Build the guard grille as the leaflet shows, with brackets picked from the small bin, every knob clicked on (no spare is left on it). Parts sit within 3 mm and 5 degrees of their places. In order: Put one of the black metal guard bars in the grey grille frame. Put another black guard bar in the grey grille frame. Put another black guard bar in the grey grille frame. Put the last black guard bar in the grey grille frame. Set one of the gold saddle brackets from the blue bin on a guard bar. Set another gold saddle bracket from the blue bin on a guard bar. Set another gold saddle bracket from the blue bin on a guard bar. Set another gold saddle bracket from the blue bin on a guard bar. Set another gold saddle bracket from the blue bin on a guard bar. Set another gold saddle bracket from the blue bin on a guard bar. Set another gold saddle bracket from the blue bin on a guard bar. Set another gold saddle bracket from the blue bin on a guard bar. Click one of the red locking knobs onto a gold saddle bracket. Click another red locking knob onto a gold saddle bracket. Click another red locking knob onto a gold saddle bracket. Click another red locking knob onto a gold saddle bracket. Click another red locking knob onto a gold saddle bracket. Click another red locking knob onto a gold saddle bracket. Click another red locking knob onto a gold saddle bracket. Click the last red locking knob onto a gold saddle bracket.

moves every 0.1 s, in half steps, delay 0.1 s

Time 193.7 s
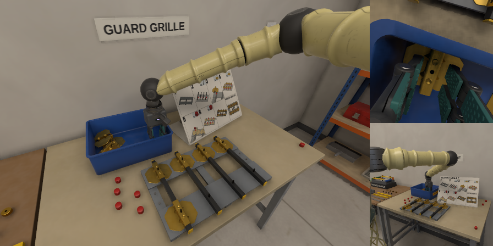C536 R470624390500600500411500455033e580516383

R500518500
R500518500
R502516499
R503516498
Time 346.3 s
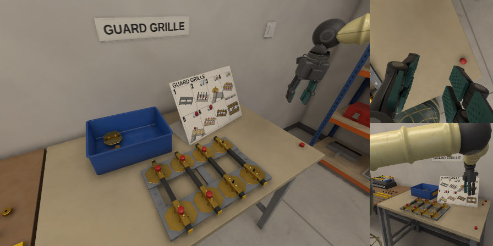C536 R614577402498600505597503476044e693491311

R434500510500492500500 B500500479
R439500509500492500500 B500500479
R442500510500492500500 B500500479
R441500508502490499500 B500500479
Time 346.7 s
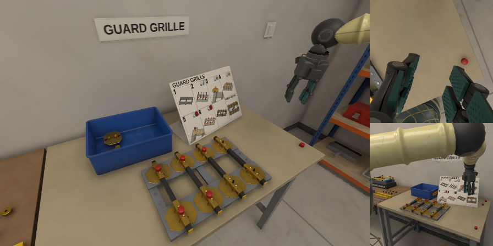C536 R614576402498600505597503476044e690492309

R438500507502490499500 B500500480
R437498510501492502500 B500500481
R439500509501492502500 B500500481
R443500509500492500500 B500500481
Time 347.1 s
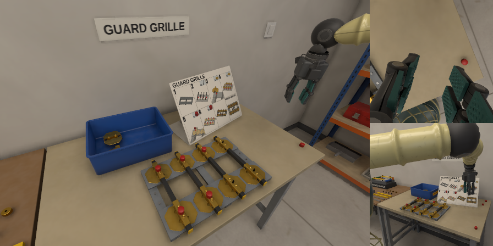C536 R613577402498600505597503477044e688493307

R446498509500492500500 B500500482
R443498509500494500500 B500500482
R445500507500494500500 B500500482
R448502508500492500500 B500500483
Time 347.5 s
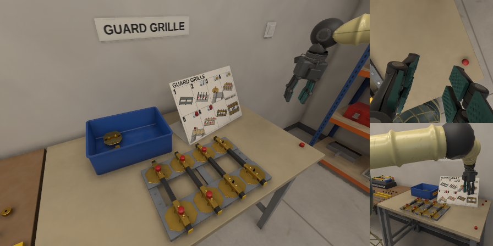C536 R612576402498600505597503476044e685494305

R451500509502492499500 B500500484
R449500507502494499500 B500500484
R449500507501494502500 B500500484
R452500507501492502500 B500500484
